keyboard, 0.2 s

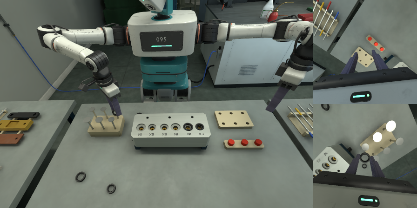R -227 510 480, 0 100 1, -64 -1 76, 41. L 425 437 408, 0 100 0, -69 0 -72, 55. Base. Camera 664, -5 71 71, 100 7 0

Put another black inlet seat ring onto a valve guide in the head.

R> d38 s25 x10
